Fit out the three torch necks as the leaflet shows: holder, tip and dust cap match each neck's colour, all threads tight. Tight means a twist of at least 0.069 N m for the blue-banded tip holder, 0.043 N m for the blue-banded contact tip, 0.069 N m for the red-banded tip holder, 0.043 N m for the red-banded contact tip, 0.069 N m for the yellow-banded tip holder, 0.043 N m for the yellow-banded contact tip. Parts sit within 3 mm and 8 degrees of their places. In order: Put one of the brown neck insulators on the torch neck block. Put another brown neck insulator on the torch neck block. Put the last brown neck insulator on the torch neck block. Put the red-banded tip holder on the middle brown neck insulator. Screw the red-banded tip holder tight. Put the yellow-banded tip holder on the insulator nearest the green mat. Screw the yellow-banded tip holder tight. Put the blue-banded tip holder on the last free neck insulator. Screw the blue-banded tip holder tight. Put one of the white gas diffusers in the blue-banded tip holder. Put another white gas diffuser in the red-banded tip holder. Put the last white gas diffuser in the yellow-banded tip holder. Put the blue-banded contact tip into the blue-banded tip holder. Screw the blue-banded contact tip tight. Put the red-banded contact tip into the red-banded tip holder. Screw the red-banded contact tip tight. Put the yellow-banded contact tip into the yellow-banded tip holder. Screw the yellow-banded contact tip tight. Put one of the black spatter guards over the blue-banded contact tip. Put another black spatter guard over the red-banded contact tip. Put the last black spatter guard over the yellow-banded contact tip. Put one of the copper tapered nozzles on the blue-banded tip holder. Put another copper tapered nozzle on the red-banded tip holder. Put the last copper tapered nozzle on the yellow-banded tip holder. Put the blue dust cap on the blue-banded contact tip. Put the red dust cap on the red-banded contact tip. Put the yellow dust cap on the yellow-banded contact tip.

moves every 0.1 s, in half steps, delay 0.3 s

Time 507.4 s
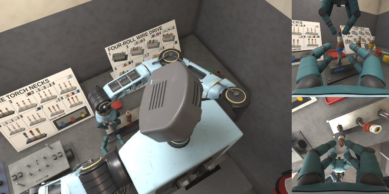C560 R457731347499600501591500541018t518483631i519517631m481517631r481483631e524672383 L458746334490478597599500511042t519529631i519470632m481471631r481529631e412705266

R516498512500386500500
R515498513500388500500
R511498515502388499500
R509500516502388499500
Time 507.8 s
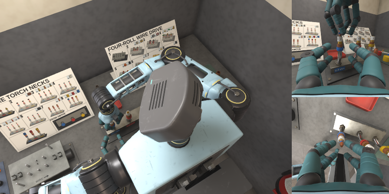C560 R459731348499600500556500583018t518483631i519517631m481517631r481483631e526671385 L458746334490478597599500511042t519529631i519470632m481471631r481529631e412705266

R505500517502386499500
R504498518499386498500e507500506
R500496520499386498500
R497496519500386500500
